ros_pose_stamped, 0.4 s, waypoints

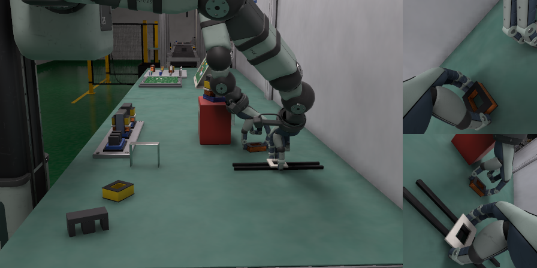R 537 -29 16, 0 0 -100, 1 100 0, 53, tips 13 8 105, 20 73 106, 5 73 106, -8 34 53. L 508 122 15, 0 0 -100, -97 -25 0, 48, tips 12 -8 105, 20 -69 106, 6 -68 106, -8 -34 55. Base. Camera 307 -981 342, 4 97 -26, 100 -4 1
right_pose: {position: {x: 0.5368, y: -0.0290, z: 0.0161}, orientation: {x: -0.003, y: -1.000, z: 0.002, w: 0.000}}
right_gripper: {position: 0.0529}
right_thumb: {thumb_x: 0.0126, thumb_y: 0.0075, thumb_z: 0.1047}
right_index: {index_x: 0.0200, index_y: 0.0731, index_z: 0.1056}
right_middle: {middle_x: 0.0051, middle_y: 0.0730, middle_z: 0.1056}
right_ring: {ring_x: -0.0082, ring_y: 0.0337, ring_z: 0.0525}
left_pose: {position: {x: 0.5084, y: 0.1219, z: 0.0151}, orientation: {x: -0.790, y: 0.613, z: 0.000, w: 0.002}}
left_gripper: {position: 0.0479}
left_thumb: {thumb_x: 0.0124, thumb_y: -0.0080, thumb_z: 0.1048}
left_index: {index_x: 0.0198, index_y: -0.0690, index_z: 0.1055}
left_middle: {middle_x: 0.0057, middle_y: -0.0680, middle_z: 0.1059}
left_ring: {ring_x: -0.0085, ring_y: -0.0339, ring_z: 0.0552}
base: {forward: 0.0000, left: 0.0000, turn_left: 0.000}

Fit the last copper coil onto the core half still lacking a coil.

right_pose: {position: {x: 0.5368, y: -0.0290, z: 0.0301}, orientation: {x: -0.010, y: -1.000, z: 0.002, w: 0.003}}
right_gripper: {position: 0.0381}
right_thumb: {thumb_x: 0.0127, thumb_y: 0.0139, thumb_z: 0.1046}
right_index: {index_x: 0.0199, index_y: 0.0705, index_z: 0.1056}
right_middle: {middle_x: 0.0051, middle_y: 0.0697, middle_z: 0.1055}
right_ring: {ring_x: -0.0082, ring_y: 0.0342, ring_z: 0.0495}
left_pose: {position: {x: 0.5084, y: 0.1219, z: 0.0191}, orientation: {x: -0.787, y: 0.618, z: 0.002, w: 0.001}}
left_gripper: {position: 0.0297}
left_thumb: {thumb_x: 0.0141, thumb_y: -0.0341, thumb_z: 0.0996}
left_index: {index_x: 0.0187, index_y: -0.0556, index_z: 0.1036}
left_middle: {middle_x: 0.0047, middle_y: -0.0567, middle_z: 0.1025}
left_ring: {ring_x: -0.0085, ring_y: -0.0340, ring_z: 0.0518}
base: {forward: 0.0002, left: 0.0002, turn_left: 0.000}
